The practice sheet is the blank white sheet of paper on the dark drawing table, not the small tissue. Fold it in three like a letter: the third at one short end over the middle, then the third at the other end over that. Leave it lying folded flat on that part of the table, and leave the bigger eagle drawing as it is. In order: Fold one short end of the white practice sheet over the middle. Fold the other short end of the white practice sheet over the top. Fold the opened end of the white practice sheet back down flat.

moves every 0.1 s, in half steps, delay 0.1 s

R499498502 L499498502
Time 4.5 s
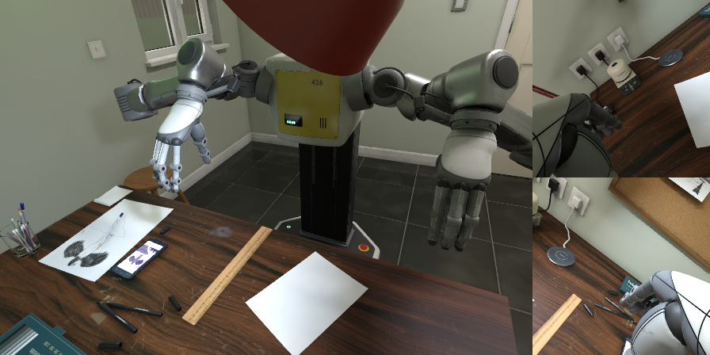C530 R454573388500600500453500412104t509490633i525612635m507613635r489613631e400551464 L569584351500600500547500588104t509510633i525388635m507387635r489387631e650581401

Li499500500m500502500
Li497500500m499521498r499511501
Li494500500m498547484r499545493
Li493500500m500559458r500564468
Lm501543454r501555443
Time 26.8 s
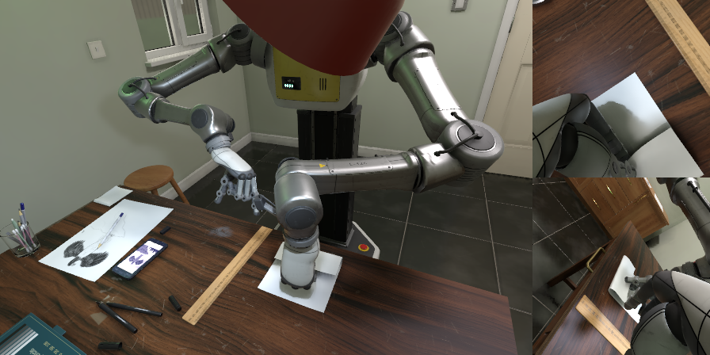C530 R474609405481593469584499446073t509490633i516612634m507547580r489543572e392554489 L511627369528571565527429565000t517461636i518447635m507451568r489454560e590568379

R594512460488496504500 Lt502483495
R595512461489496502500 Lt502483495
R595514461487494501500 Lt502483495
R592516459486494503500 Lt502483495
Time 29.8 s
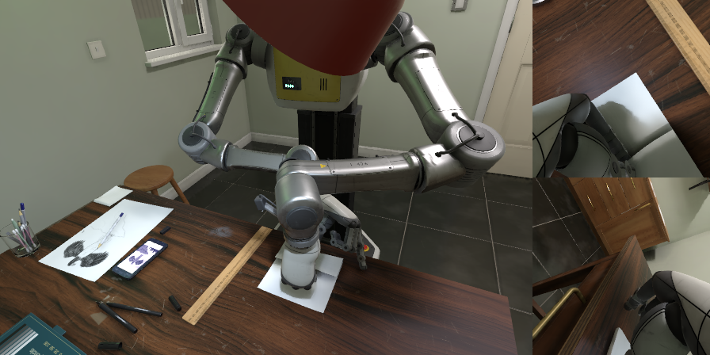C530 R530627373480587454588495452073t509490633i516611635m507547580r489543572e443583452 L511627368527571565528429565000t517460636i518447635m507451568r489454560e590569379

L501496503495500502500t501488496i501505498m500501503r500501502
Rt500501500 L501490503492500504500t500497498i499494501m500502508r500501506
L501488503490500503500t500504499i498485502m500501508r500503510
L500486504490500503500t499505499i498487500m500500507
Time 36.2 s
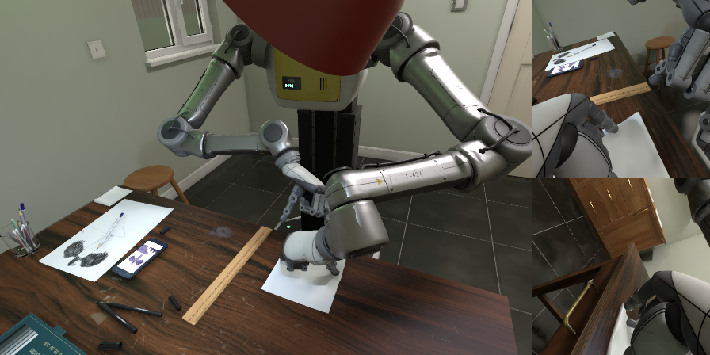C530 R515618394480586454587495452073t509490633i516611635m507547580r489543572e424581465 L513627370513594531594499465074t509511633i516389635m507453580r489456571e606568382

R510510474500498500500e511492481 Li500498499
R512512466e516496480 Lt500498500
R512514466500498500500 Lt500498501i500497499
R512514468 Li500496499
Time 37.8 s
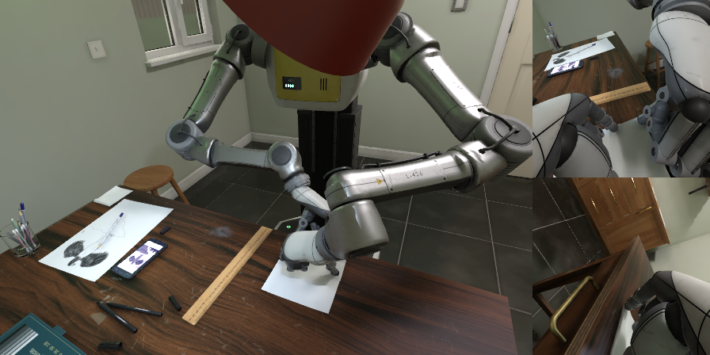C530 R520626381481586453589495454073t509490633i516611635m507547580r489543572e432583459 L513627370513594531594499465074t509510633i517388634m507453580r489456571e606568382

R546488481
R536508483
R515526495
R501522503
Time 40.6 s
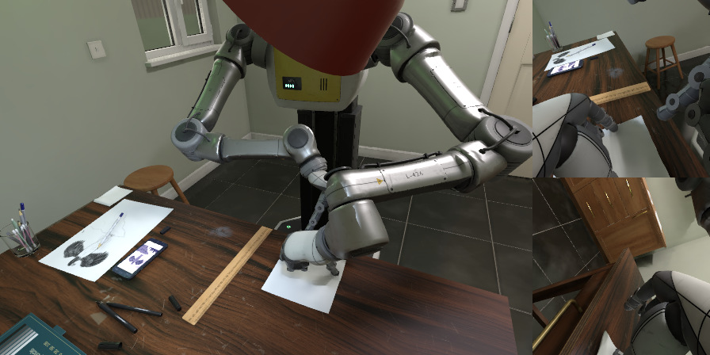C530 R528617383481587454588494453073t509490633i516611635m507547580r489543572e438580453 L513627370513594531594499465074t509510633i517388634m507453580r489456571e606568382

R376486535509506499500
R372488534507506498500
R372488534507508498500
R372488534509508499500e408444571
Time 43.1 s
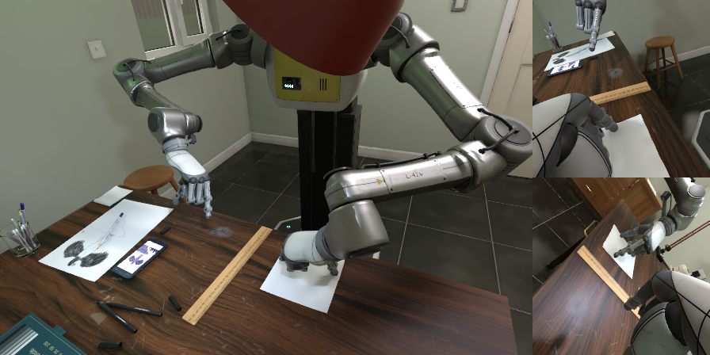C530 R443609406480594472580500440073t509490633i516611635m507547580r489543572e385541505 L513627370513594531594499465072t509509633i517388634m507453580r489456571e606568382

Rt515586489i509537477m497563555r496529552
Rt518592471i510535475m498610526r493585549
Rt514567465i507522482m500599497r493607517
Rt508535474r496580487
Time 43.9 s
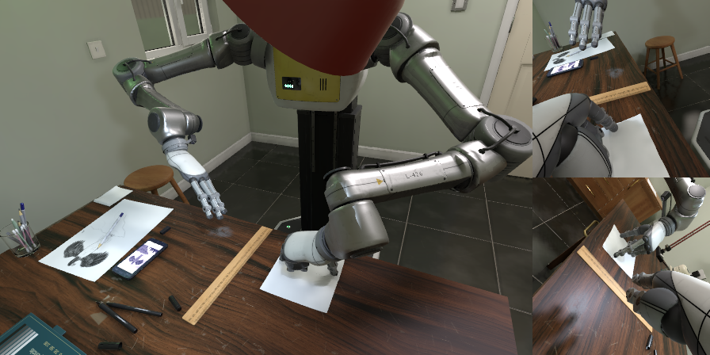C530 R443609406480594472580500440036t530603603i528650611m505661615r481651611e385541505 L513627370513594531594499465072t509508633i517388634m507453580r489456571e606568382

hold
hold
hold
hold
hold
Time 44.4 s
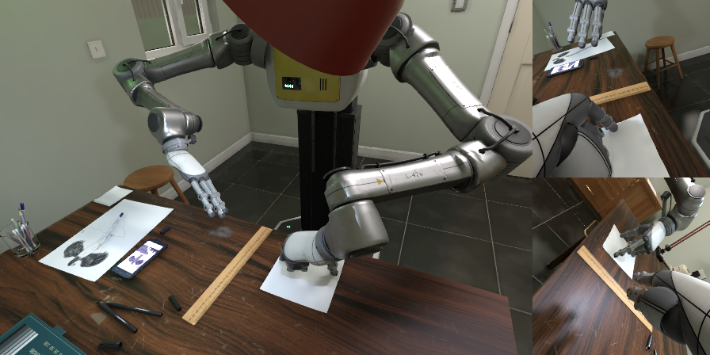C530 R443609406480594472580500440038t530604601i528652608m505666610r481657605e385541505 L513627370513594531594499465072t509508633i517388634m507453580r489456571e606568382

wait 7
Le499474487
Le497444473
Le494432470
Le489434472
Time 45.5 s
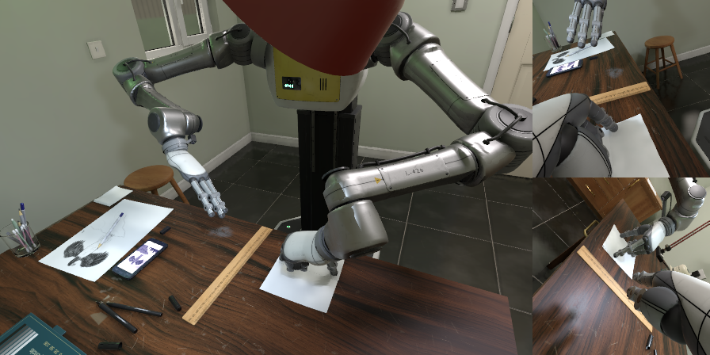C530 R443609406480594472580500440038t530604601i528652608m505666610r481657605e385541505 L513627370513594531594498465072t509509633i517388634m507453580r489456571e606562379

Le486432474
Le480440478
Le475442480
L501496503e478446484
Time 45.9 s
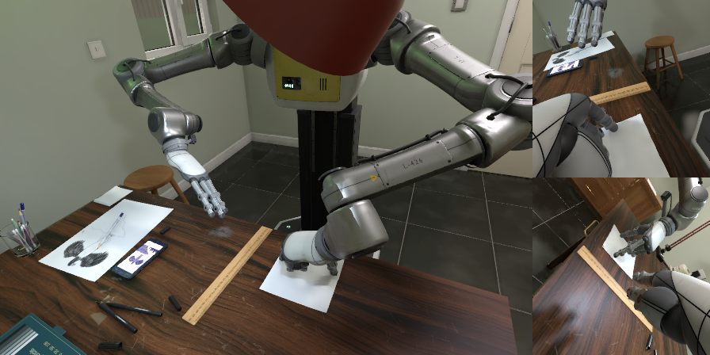C530 R443609406480594472580500440038t530604601i528652608m505666610r481657605e385541505 L513627370513594531594498465072t509508633i517388634m507453580r489456571e604547374

L501482503500502504500e491462490
L501470503498510506500
L499468502493520508500t500502500
L498476499487532512500t499504500
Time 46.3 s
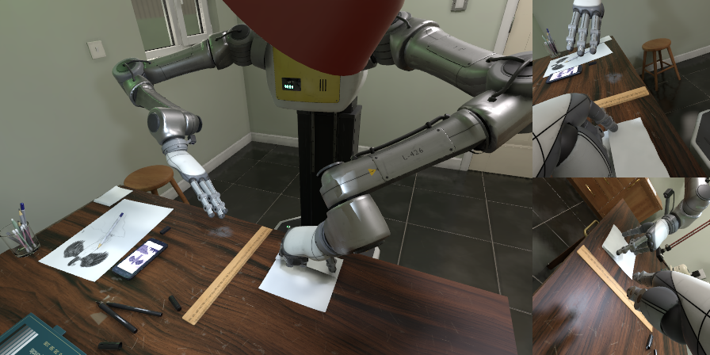C530 R443609406480594472580500440038t530604601i528652608m505666610r481657605e385541505 L513624370512595529592501460069t509506633i517388634m507453580r489456571e602538371

R501500503 L498486499483544517500
L496494499480550520500
L497498497478552520500e485506499
L498500499479548518500
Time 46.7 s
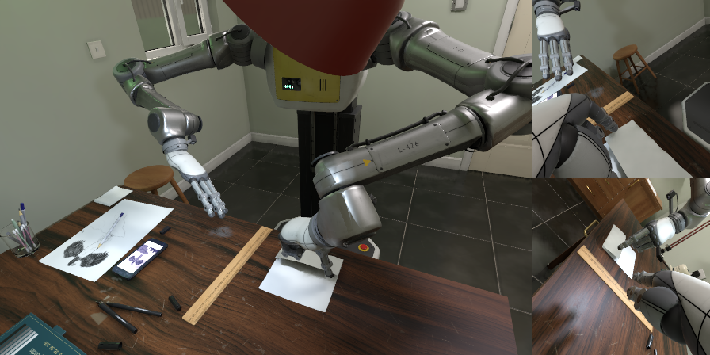C530 R443609406480594472580500440038t530604601i528652608m505666610r481657605e385541505 L512621369506599513574504433074t509510633i517388634m507453580r489456571e601539371

L498504499484536513500
L500512500490522509500
L502520501494510504500
L502524501497504501500
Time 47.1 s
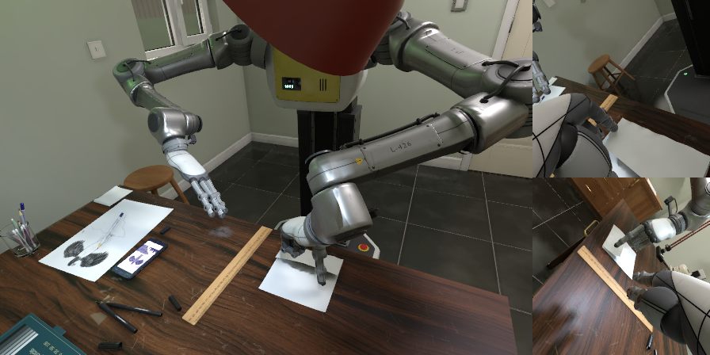C530 R443609406480594472580500440038t530604601i528652608m505666610r481657605e385541505 L512623368499600502556502417074t509510633i517388634m507453580r489456571e599540371

L499524502
L499518502
L501508503
L501504503500488500500
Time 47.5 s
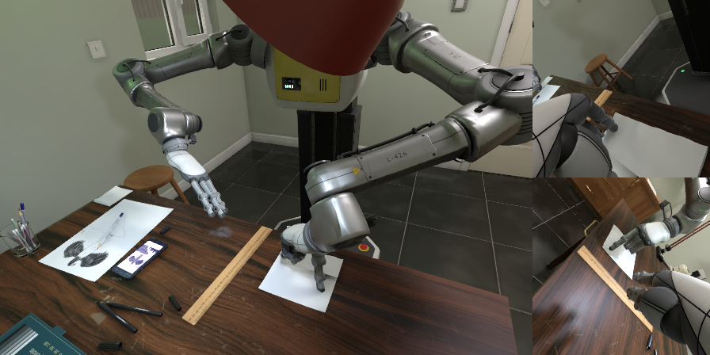C530 R443609406480594472580500440038t530604601i528652608m505666610r481657605e385541505 L511627368499600501555502417074t509510633i517388634m507453580r489456571e598543372

L499504502500466500500e520494503
L499502504502450501500
L500502506502444501500
L498504506502440501500
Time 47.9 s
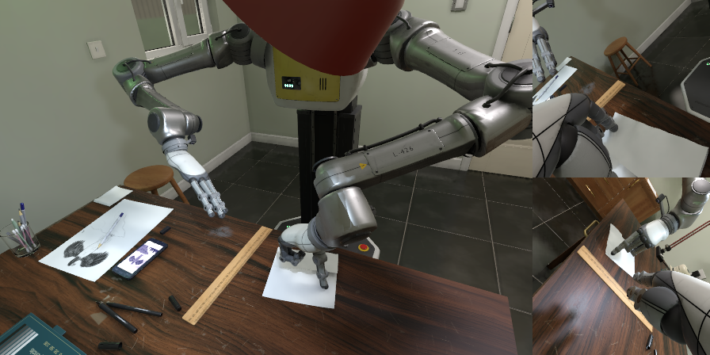C530 R443609406480594472580500440038t530604601i528652608m505666610r481657605e385541505 L510628368499600501575501433075t509511633i517388634m507453580r489456571e602541372

L498504506499440502500e528482504
L498504506499442502500t500498501
L499504508501442503500
L498504510501442503500
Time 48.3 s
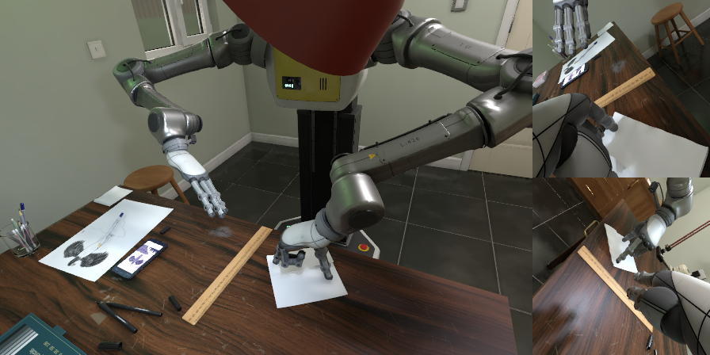C530 R443609406480594472580500440038t530604601i528652608m505666610r481657605e385541505 L509628369499600500595500470074t509511633i517388634m507453580r489456571e609537373

L498502510501442503500
L499502508499440504500i499502500
L500504506499440504500i499503501
L500502506499440504500i499504501
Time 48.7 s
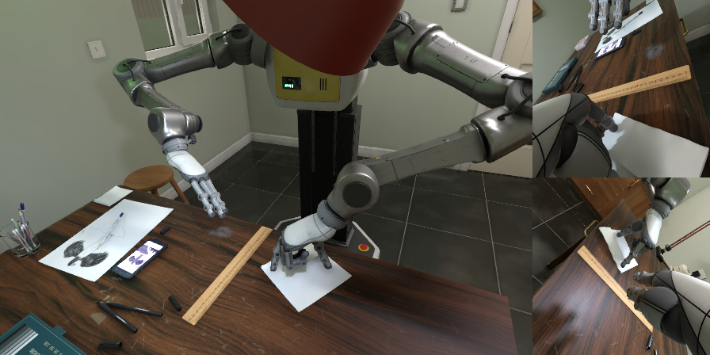C530 R443609406480594472580500440038t530604601i528652608m505666610r481657605e385541505 L509628370499600500599501511074t509511633i516389634m507453580r489456571e617548378

L500502506499440502500t500497501i500505502
L500504506499440502500i501506501
L502504507497440501500i501505501
L503504510497442501500i500505501
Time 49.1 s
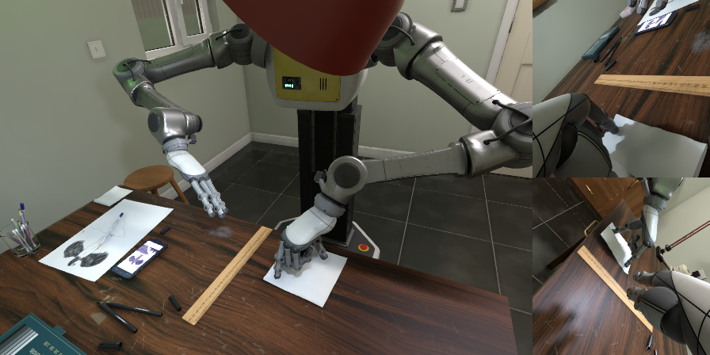C530 R443609406480594472580500440038t530604601i528652608m505666610r481657605e385541505 L509627370498600499586502551072t509511633i516392635m507453580r489456571e620564385

L503504510497442501500i500504501
L505504510500440500500t500497501i500504501
L505504510500440500500i500504501
L507504509498440499500t500497501i500504501e454552519
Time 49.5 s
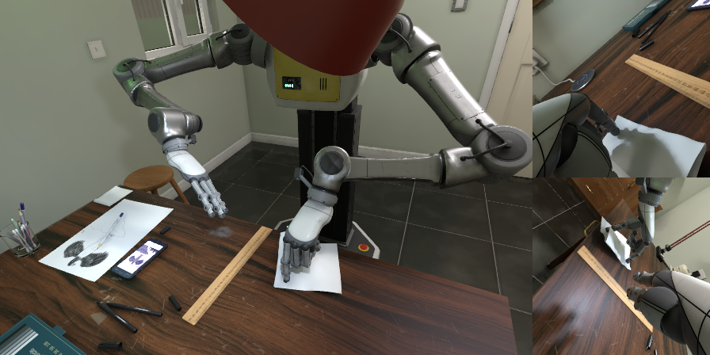C530 R443609406480594472580500440038t530604601i528652608m505666610r481657605e385541505 L509627372499600499562502579071t509511633i517395636m507453580r489456571e615577391

L509504510498440499500i500504501e451548518
L509504512498442499500i500504501e447548521
L508504514499442497500e444548526
L510506514499440497500e441546527
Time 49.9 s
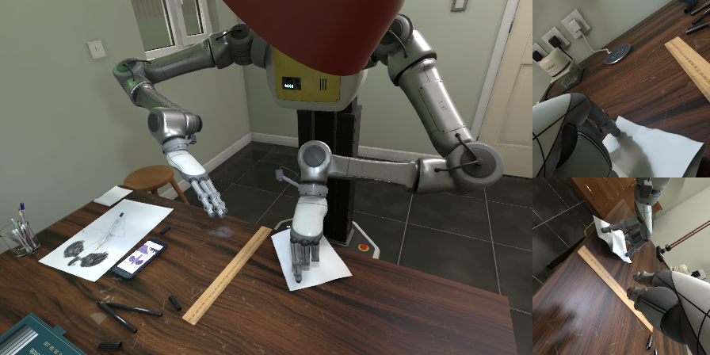C530 R443609406480594472580500440038t530604601i528652608m505666610r481657605e385541505 L511627373499600498519502598069t509510633i517397636m507453580r489456571e606587395

L512506515500440500500e442544530
L507504515500446500500e451492482
L508506514501456498500i499502500e462414418
L512506509501462498500e464374395
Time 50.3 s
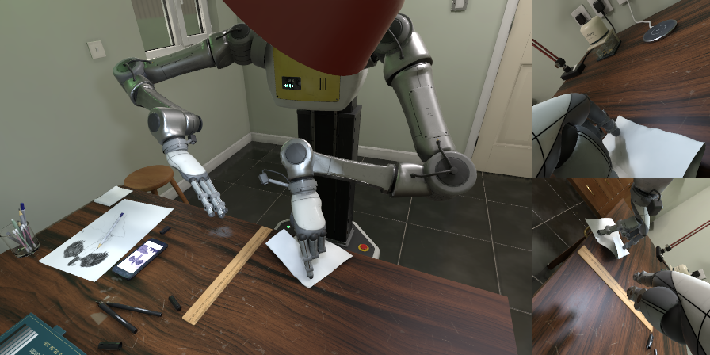C530 R442609406480594472580500440038t530604601i528652608m505666610r481657605e385541505 L512627377499600498480502598069t509509633i517396636m507453580r489456571e595593397

L516506508501464498500t500499500i499502500e458382416
L515506512501456498500e445394435
L515504516501450496500i500501500e437406451
L513504511501462496500e455442473
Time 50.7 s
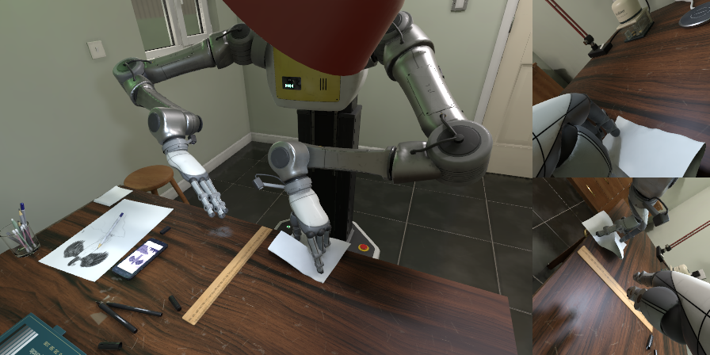C530 R443609406480594472580500440038t530604601i528652608m505666610r481657605e385541505 L514627378500600497453502588069t509510633i516396636m507453580r489456571e587568379

L507502505e478476490
L503484503i500502501e489476490
L503466503e488458485
L501470503i500497500e490464488
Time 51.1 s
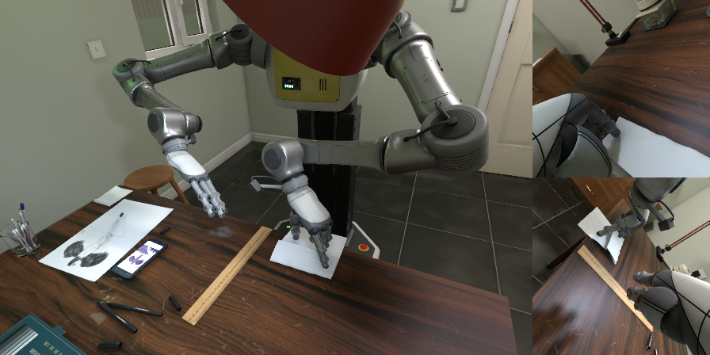C530 R442609406480594472580500440038t530604601i528652608m505666610r481657605e385541505 L516625379501600498443502582068t509509633i516397637m507453580r489456571e582559375

L502484501t500501500i500492498
L502496501i500491498
hold
L502498501500502500500t501497501i500499500
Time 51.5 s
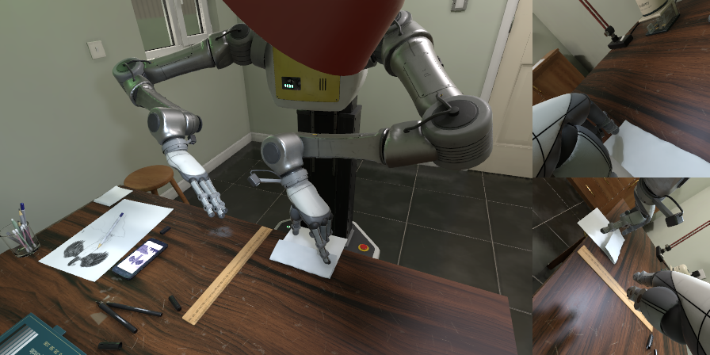C530 R442609406480594472580500440038t530604601i528652608m505666610r481657605e385541505 L516623379501600498443502582072t509510633i516390635m507453580r489456571e581555373

L505488508500522500500t501493501i500505501
L509476516500548500500t502490501i500509501
L513472522497560501500t502489500i500510500e536456488
R506500500500502500500 L514474524496562500500t502491500e538458490
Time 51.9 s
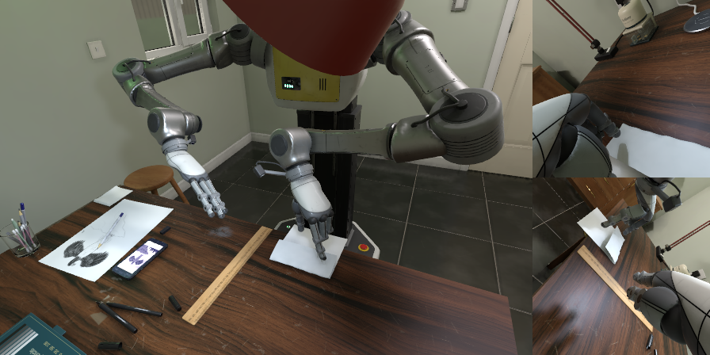C530 R442609406480594472580500440038t530604601i528652608m505666610r481657605e385541505 L516619381501600498463503593059t510501634i516399637m507453580r489456571e584552372

R537512499504510501500 L517482530489560500500t502491500e536470494
R572528495508520501500 L518490532482558502500t502491500i500503499e532484499
R593534491510526502500 L521498535476556506500t502490500i500507500e531496503
R595534492508526503500i500500499 L524504539472554507500t502491500i500510500e528506504
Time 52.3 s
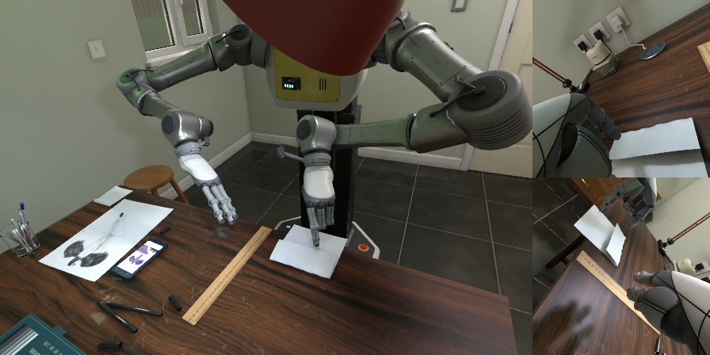C530 R450612406478595477576502435038t530604601i528652608m505666610r481657605e387548500 L519616386499599489501511599048t512491634i516402636m507453580r489456571e591545371

R593534491508524503500 L524508539470552506500t502491500i500511500
R586534491508522503500i500500499 L522510538469548508500t501498500i500511500e543536516
R572532488504514501500i501505494 L520520533464534512500t500499500i500505500e549574529
R559530485502506501500 L518532528459520519500t500499500i500504500e544602542
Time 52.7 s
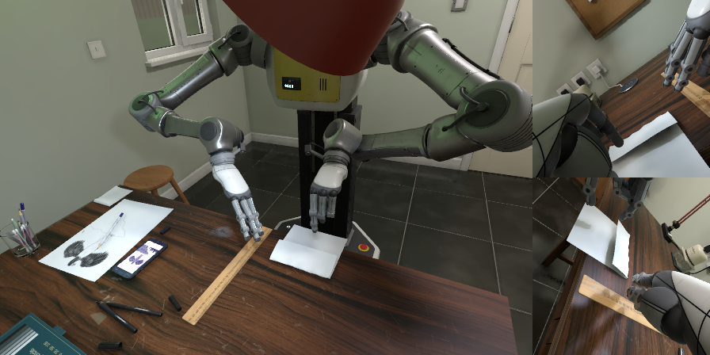C530 R470620404473596489561508422037t530604601i528649611m505666610r481657605e398566486 L523617394485594468539535585031t513482634i516417636m507453580r489456571e597549373

R547528481i501505494 L513540524455510524500t500499500e536614554
R539524480 L511544521455504524500t501497500e531610560
R526514488i500500499 L507530515469500516500i500504499e518574545
R510506497 L504514508486498508500t500493499i500508499m500500498r500500498
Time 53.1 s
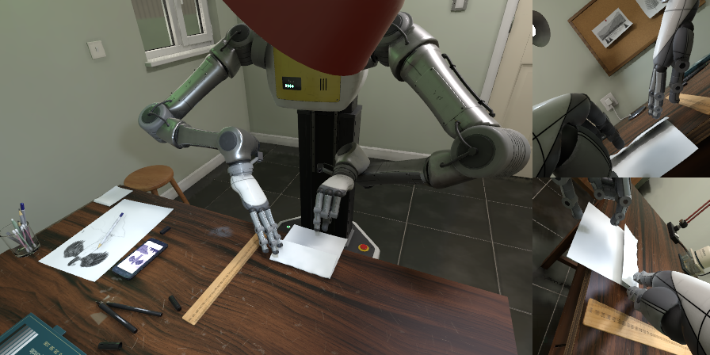C530 R479626400472596490560509421038t530605601i529652608m505666610r481657605e407573478 L525624398470577443537564567028t513480634i516419636m507453580r489456571e605571383

Ri500500499 L499502502t500500499i500501500m500501500r500500501
Ri500505494 Lt500501500i500498500m500500501r500500501
Lt500502500
hold
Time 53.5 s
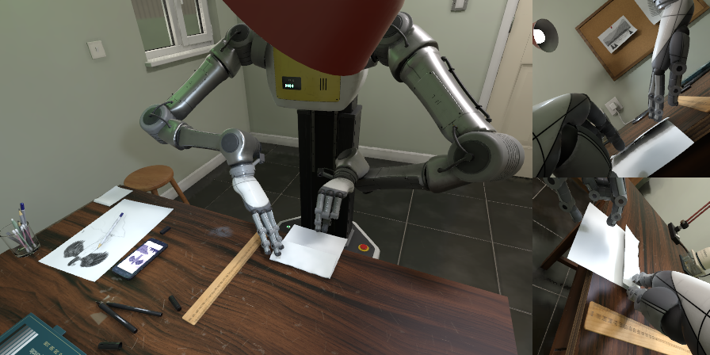C530 R480627399472596489560509421038t530604601i528651610m505666610r481657605e408574477 L525625398469574441535567565026t514479634i517421635m507453580r489456572e606575386

hold
R499496502i501500500
hold
R499498502
Ri500500499
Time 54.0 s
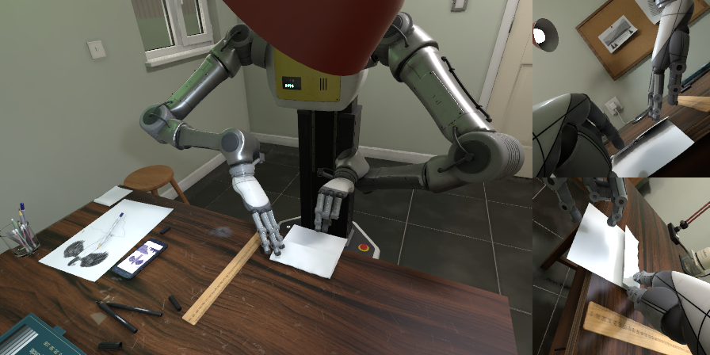C530 R480626399472596489560509421038t530604601i529651609m505666610r481657605e408574477 L525625398469574441535567565026t514478634i517420635m507453581r489456572e606575386

hold
R498498506i500500499 L497502501t500498500i499502500
R494498517500498500500i500505493 L492508504t501496501i500504501e500512506
R492500521500496500500 L488512504500498500500e501522513
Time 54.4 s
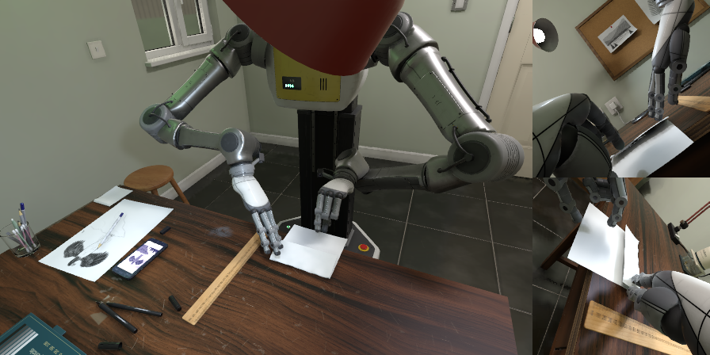C530 R479626400472596489561509421036t530604601i529648612m505666610r481657605e408574477 L525626398469574441535567565025t514478634i516421635m507453580r489456572e606575386

R495502513 L486512503500496500500t501496500i500505500e500524517
L489510502t501495500i500507500e500518513
R499504502 Lt501495500i500507500
R500504500 Li500506500
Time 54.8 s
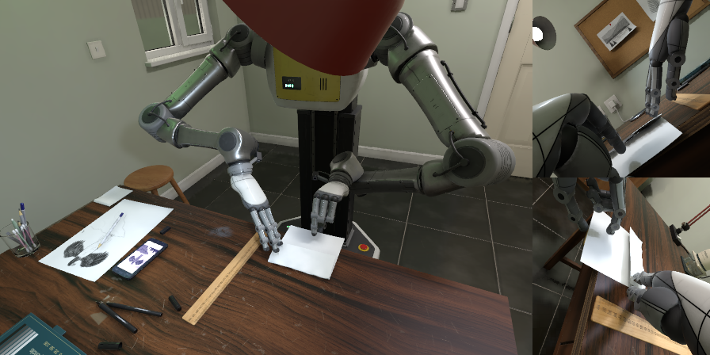C530 R479627402473596489562508422038t530604601i528652609m505666610r481657605e406574480 L522628398470574440534567566016t515472634i516427636m507453580r489456572e606579389

R500502500 Lt500496500i500507499
R499502502 Lt501496500i501507500
R501504503 Lt501496500
R501504503 Lt501496500i501505500
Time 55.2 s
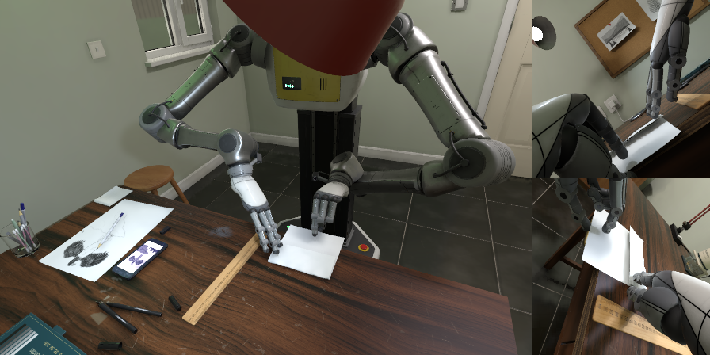C530 R478628402473596489562509422038t530604601i528652609m505666610r481657605e406574480 L523628398470574440534567566007t516467634i517436636m507453580r489456572e606580389

R501502503 Lt501496500i501506500
R499502502 Lt501496500i500506500
R499502502 Lt501496500i500506500
R499504502 Lt501496500i501506499
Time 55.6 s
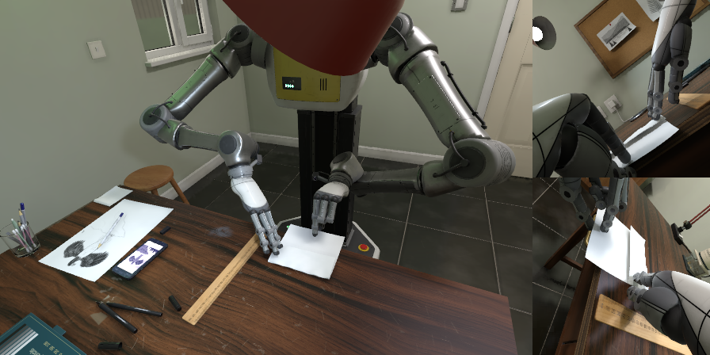C530 R478629402473596489562509422038t530604601i528652609m505666610r481657605e407575480 L523628398470574440534567566000t516463634i518442636m507453580r489456572e606580389

R502506501 Lt501496500i501506498
R502508501 Lt501495500
R501508503e500500500 Lt501495500
R499510502 L497490497506500496500t501494500e511494500
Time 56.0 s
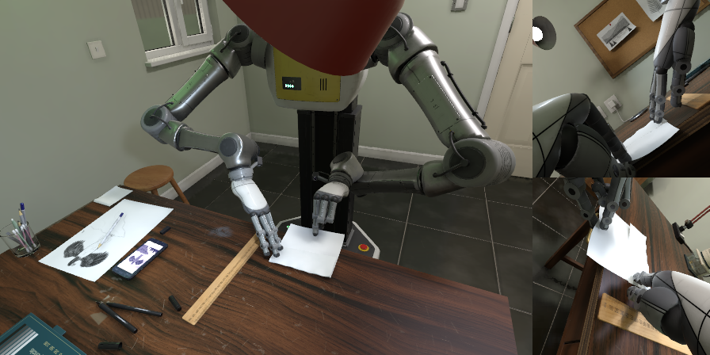C530 R479631402473596489562509422038t530604601i528652609m505666610r481657605e407576480 L523628398470574440534567566000t517460635i518445635m507453581r489456572e606580389

R499510502i501503496 L493470489521500489500t501493499e527478495
R499512502i501500499 L491456484534500483500t501492499
Ri503500498 L492456482539500480500t501494498i500502499
Ri503500498 L490462481539500480500t501490497i501506498m500500498r500500498
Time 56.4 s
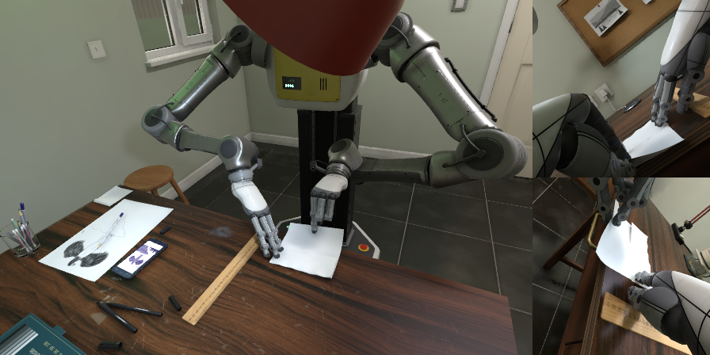C530 R479632402474596488562507422039t530604601i526654606m505666610r481657605e407576481 L522623396477586454539551577000t517458636i518444636m507453581r489456572e610575387

Ri504501497 L488466481539500480500t502486495i502512496m500500496r500500497e502432465
Ri504501496 L488470481542500479500t502485495i502513496r500500497e496426464
Ri505501495 L488474481542500479500t502484495m500500497r500500497e495424466
Ri505503493 L491476479540500478500t502484495m500500497r500500497e494422470
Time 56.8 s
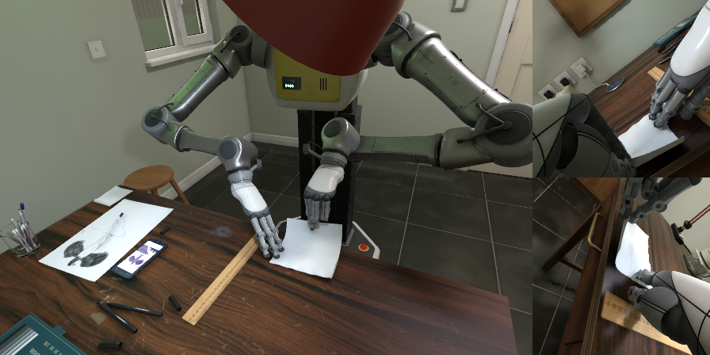C530 R478632402474596488562507422040t530604601i528656604m505666609r481657605e407577482 L520617392491598482544520587000t517458636i518445636m507453577r489456569e611561380

Ri504502495 L491478479540500478500t502483494i502512495m500500497r500500497e491422473
Ri500500501 L489480479542500479500t502483494i502513495m500500497r500500497e485426477
Ri497497505m501498503 L487484476542500479500t502483494m500500497r500499497e482428479
Ri497497506m501497503 L487486476542500479500t502483495m500500497r500499497
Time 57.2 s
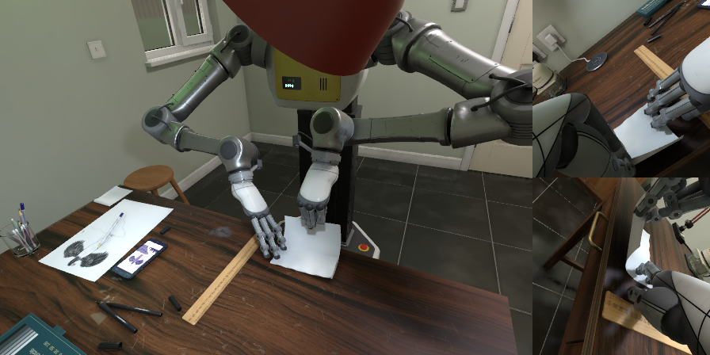C530 R479632402473596488562507422041t530605601i532657600m504667608r481657605e407577481 L518614389506599512545486588000t517458635i518444636m507453573r489456565e609546375

L489490477540500478500t502483495m500500497r500499497
Ri498498504 L489492479540500478500t502483495m500500497r500499497
Rm502497503 L489494479540498478500t502484495m500499497
L487496476542498477500t502484494r500499499
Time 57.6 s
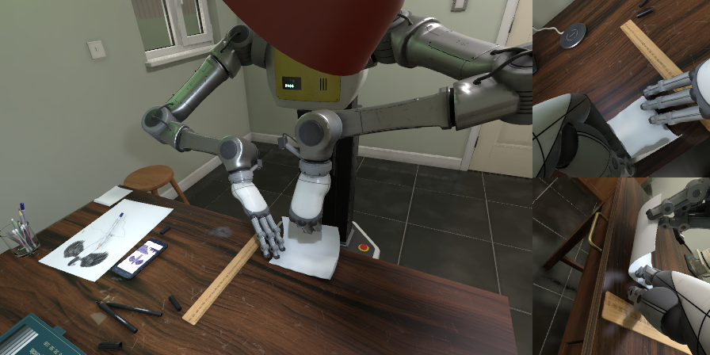C530 R479632402473596488562507422040t530605601i529656603m504666609r481657605e407576481 L516612385521589540540454579000t517457636i518443636m507452569r489455561e603534371

Ri499497503 L486500474542500479500t502484495r500499499
Ri499497503 L484504473539500480500t502484495
Ri499497504m503498503 L484508473537500480500t502484495
L484514473530500483500t502484495
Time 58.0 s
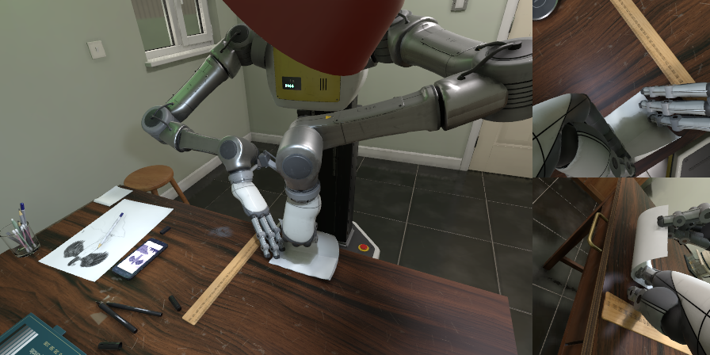C530 R479632402474596488562507422040t530605601i529656603m504665610r481657605e407576481 L513612380533569565531427561000t517456636i518443636m507452568r489454560e593532369

L485522471519500490500t502484495
L486532474t502484495
L491540479495500502500t502485495
L494536487490500505500t502485495
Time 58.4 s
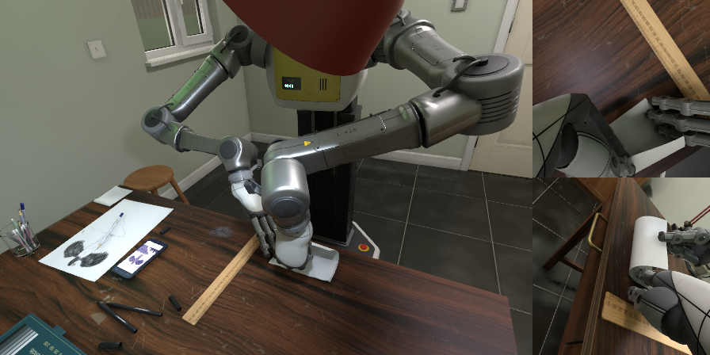C530 R479632402474596487562507422040t530604601i529656604m504666610r481657605e407577482 L510617374537558573526419552000t517456636i518443636m507452568r489454560e583537369

Ri499497503 L500518496t502485495
Lt502485495
Rm503498502 Lt502485495
Ri499497503 Lt502485495
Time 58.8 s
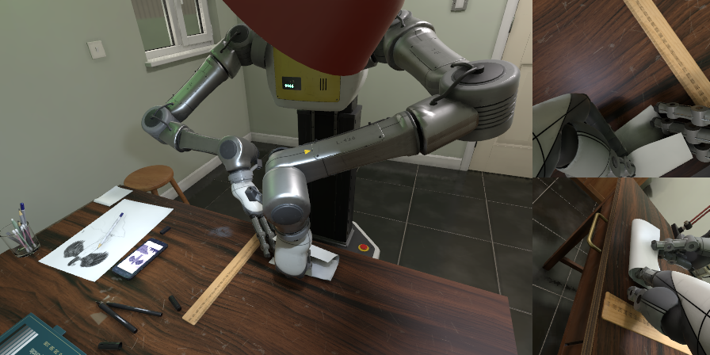C530 R479632402474596487562507422040t530604601i529655604m504665611r481657605e407577482 L510621373536562570528421555000t517456636i518443636m507452568r489454560e582539370

L501500498t502485495
Ri500496503m503498502 L503504492497502503500t502485495
L503508486494504504500t502485495
L506510485492504504500t502485495
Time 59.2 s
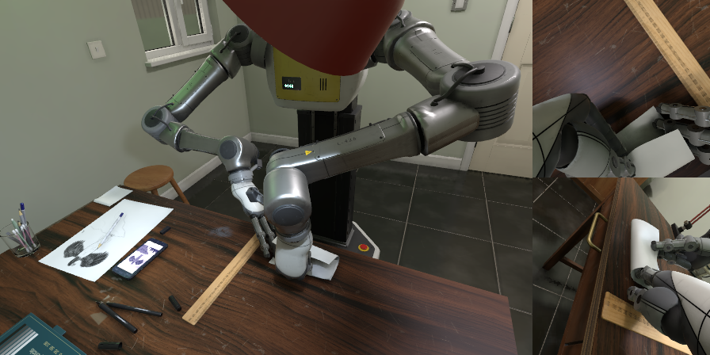C530 R479632402474596487562507422039t530604601i529655604m505665610r481657605e407577482 L510621372536563569529422556000t517456636i518443636m507452568r489454560e583539370

Ri500497504m502498502 L504512489492502504500t502485495
Ri500496505 L502514494492500504500t502485495
Ri500497505 L501516498492500504500t502485495
Ri500497504 L502518501490500505500t502485495e500506500
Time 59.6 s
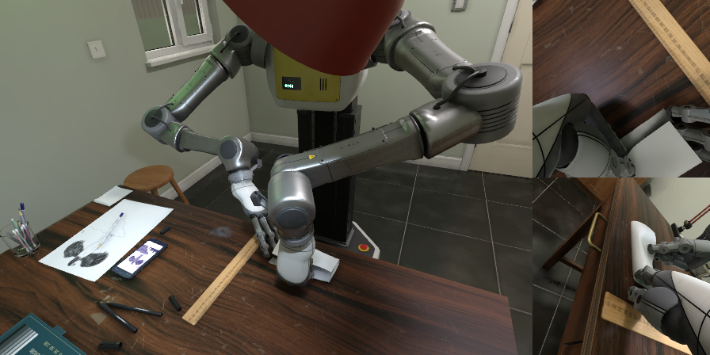C530 R479632402474596487562507422039t530604601i529655604m505665610r481657605e407577482 L510625369535567565532426559000t517456636i518443636m507452568r489454560e584540370

R499500504m502499501 L501514503492500504500t502485495e502504501
R499494504 L501508503t502484494e502500501
R494492504m501499501 Lt502484494e497504501
R485492507 Lt502484494
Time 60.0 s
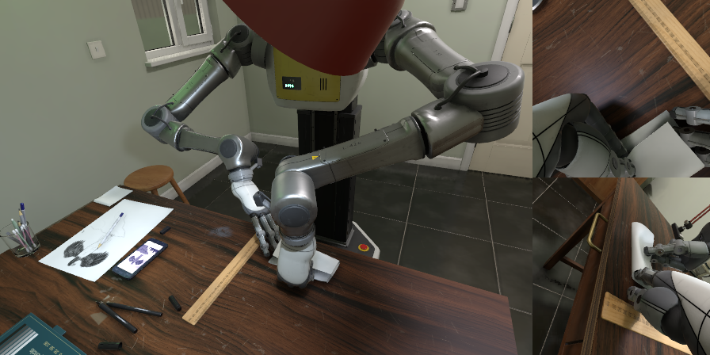C530 R478631402473596488562508422038t530604601i528653607m507664611r481657605e407576481 L510627369533571562533429562000t517457636i518445636m507452568r489454560e585540370

R476494513i500499501m498501499 Lt502483494
R470496519i500502498 Lt502483494
R465496521i500503497 Lt502483495
R459496523 Lt502483495
